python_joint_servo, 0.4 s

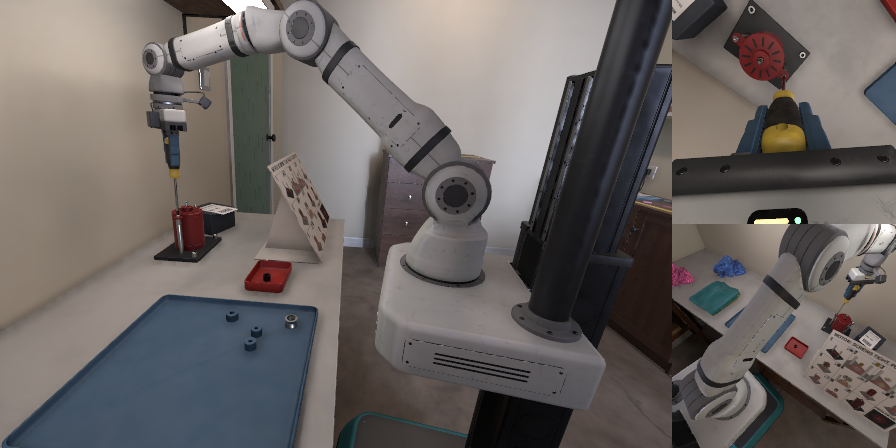R joints 7 44 59 1 77 119, 731 -77 1047, 1 1 -100, -81 58 0, 31. Torso joints 484. Base. Camera 156 613 1164, 19 -93 -31, -97 -22 6
arm.servo_j([0.119, 0.767, 1.031, 0.015, 1.336, 2.072])
arm.gripper.move(0.031)
torso.move(0.484)
base.move(0.000, 0.000, 0.000)

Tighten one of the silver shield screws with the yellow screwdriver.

arm.servo_j([0.117, 0.764, 1.029, 0.012, 1.340, 2.179])
arm.gripper.move(0.022)
